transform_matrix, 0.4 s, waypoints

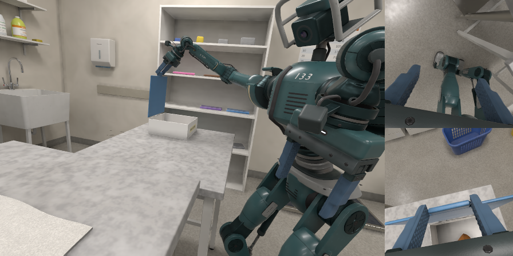R 496 -571 1192, 58 -30 -76, -46 -89 0, 60. L 304 329 1016, 4 -17 -98, 17 -97 18, 80. Base. Camera 558 571 1177, -22 -94 -25, -97 21 9
right matrix: 0.674 -0.463 0.576 0.496 -0.352 -0.886 -0.301 -0.571 0.650 0.000 -0.760 1.192; gripper: 0.060
left matrix: 0.984 0.173 0.041 0.304 0.178 -0.968 -0.175 0.329 0.010 0.179 -0.984 1.016; gripper: 0.080
base: 0.000 0.000 0.000

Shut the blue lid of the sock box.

right matrix: 0.736 -0.458 0.499 0.414 -0.374 -0.889 -0.264 -0.523 0.564 0.007 -0.825 1.162; gripper: 0.057
left matrix: 0.984 0.174 0.042 0.303 0.179 -0.968 -0.174 0.330 0.011 0.179 -0.984 1.017
